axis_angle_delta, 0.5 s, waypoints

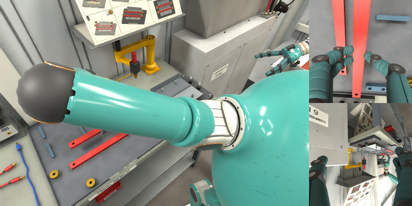R 398 -283 152, 26 79 -56, -95 31 0, 126, tips 0 -75 146, 12 74 147, -12 74 147. L 328 505 70, -2 0 -100, 93 37 -2, 18, tips 0 15 145, 12 -20 146, -12 -21 146. Base. Camera -146 431 683, 64 -20 -74, -29 -96 0

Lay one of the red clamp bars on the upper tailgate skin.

right position: 0.0 0.0 0.0; rotation: 0.16 0.95 0.28 0.1; thumb: 0.0 0.0 0.0; index: 0.0 0.0 0.0; middle: 0.0 0.0 0.0
left position: 5.9 -14.7 2.8; rotation: -0.70 0.55 0.45 1.1; gripper: 0.3; thumb: 0.0 -2.2 -1.1; index: 0.0 1.8 -0.7; middle: 0.0 1.8 -0.7
